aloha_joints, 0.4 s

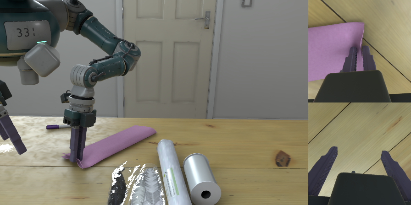R joints 76 58 -80 115 92 -77 -33, 314 -149 137, 1 31 -95, 100 -4 0, 80. L joints 57 25 -84 104 60 -78 82, 288 23 18, 2 -19 -98, 8 -98 19, 10. Torso joints 512. Camera 960 -378 452, -65 69 -33, 72 69 2
[0.988, 0.437, -1.461, 1.808, 1.050, -1.361, 1.424, 0.13, 1.330, 1.008, -1.393, 1.999, 1.612, -1.336, -0.575, 1.00, 0.512]

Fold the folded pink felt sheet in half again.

[0.968, 0.477, -1.446, 1.829, 1.056, -1.315, 1.397, 0.09, 1.330, 1.009, -1.393, 2.001, 1.612, -1.337, -0.573, 1.00, 0.512]
